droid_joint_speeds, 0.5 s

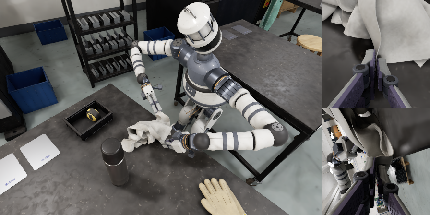R joints 87 57 85 130 -28 -7 21, 321 24 891, 13 98 -17, -29 -13 -95, 2. L joints 151 77 38 118 -53 -43 -47, 393 215 879, 28 -65 -71, -92 -39 0, 2. Torso joints 414. Camera 704 621 1683, -38 -56 -74, -85 53 4

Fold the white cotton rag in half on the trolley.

[0.42, 0.06, -0.17, 0.10, 0.11, 0.01, 0.22, 1.00, 0.14, 0.01, 0.07, -0.11, 0.28, -0.29, 0.18, 1.00, 0.000]
